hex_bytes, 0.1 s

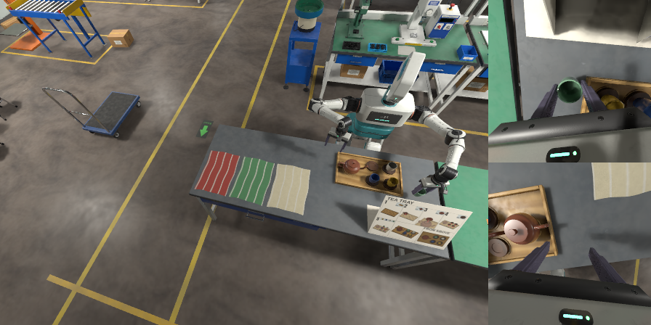R 529 1316 890, 0 100 0, -84 0 55, 100. L 1019 1389 560, 0 100 0, -100 0 3, 57. Base. Camera 2284, -7 85 52, 100 8 0

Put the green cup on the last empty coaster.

80080080080080080037F7BF840791800800800B09800800800
